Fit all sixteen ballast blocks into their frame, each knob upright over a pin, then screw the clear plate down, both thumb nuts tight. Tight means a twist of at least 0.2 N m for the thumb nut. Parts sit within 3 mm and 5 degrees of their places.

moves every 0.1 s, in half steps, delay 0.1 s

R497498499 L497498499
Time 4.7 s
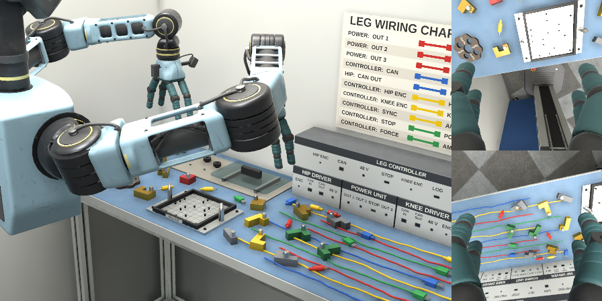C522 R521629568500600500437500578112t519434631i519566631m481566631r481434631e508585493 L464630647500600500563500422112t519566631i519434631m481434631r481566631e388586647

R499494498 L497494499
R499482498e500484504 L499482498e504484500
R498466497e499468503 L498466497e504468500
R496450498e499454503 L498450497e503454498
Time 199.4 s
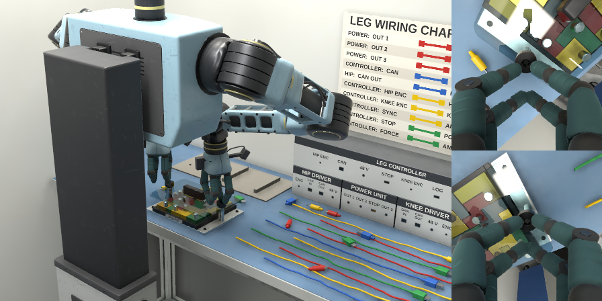C522 R495682618502600501538500407008t516488629i519513629m481505628r481495627e557612577 L457682650502600501494501400009t521511629i519487630m481495628r481505628e396590679

R495510496t502493500i500502499m500510501r500490501 L509508499t498509501i500495500m500487502r500513502
R495506496t502481502i500518502m500526504r500474504 L506504499t499520502i500482502m500474503r500526503
R496498498t501478503i500522503m500527504r500473504 L503496498t499522502i500478502m500474503r500526503
R498488497t501480502i500525503 L501488497t499519501i500477501
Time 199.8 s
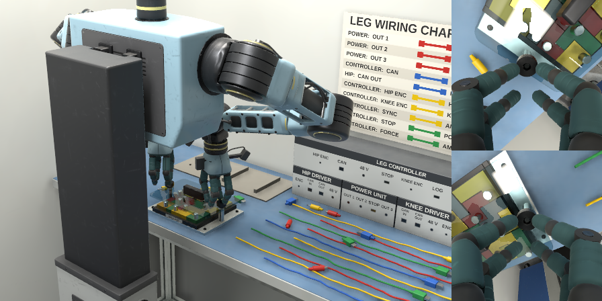C522 R495682618500600500536500407041t518470631i519527631m481527631r481473631e557613576 L458682650501600500492500400043t519530631i519471631m481472631r481528631e397590679

R500474496t501493500i500514501 L500472496t499507500i500490500
R500460493t500499500i500504500 L498460497t500501500i500498500
R509444483t500502500i500499500r500499500 L500444507
R521432467i500498500 L501432522e475464493
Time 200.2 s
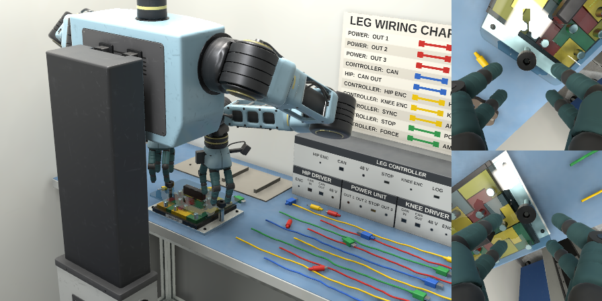C522 R495674617499600500536500407052t519466631i519535631m481533631r481467631e559610576 L458674651501600500492500400052t519534631i519466631m481467631r481533631e394587678

R535430448i500498500 L503428537t500499500
R544434436 L503432549
R544446433 L503444549
R538458441 L502458543
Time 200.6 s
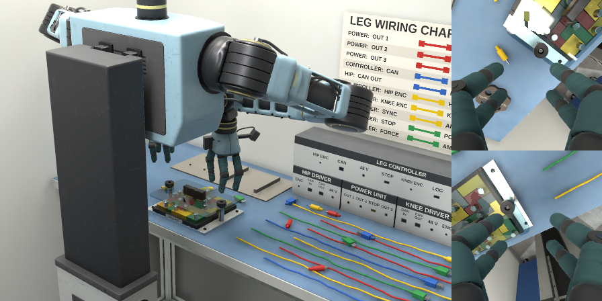C522 R502663608499600501536501407050t519467631i519534631m481533631r481467631e567604567 L458663659501600500491500400051t519533631i519466631m481467631r481533631e388581676

R524476461 L502474527
hold
hold
hold
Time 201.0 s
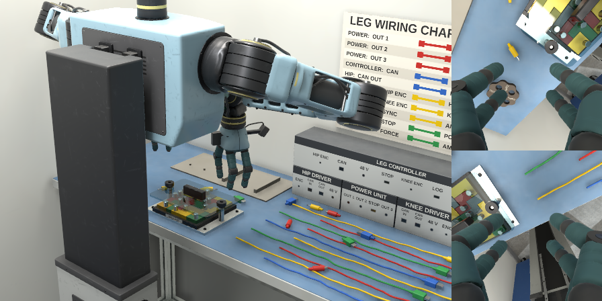C522 R505660603499600500536500407050t519467631i519533631m481533631r481467631e570602563 L458660662500600500491500400051t519533631i519466631m481467631r481533631e387580676

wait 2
R501500497
R500500496
R497498495
hold
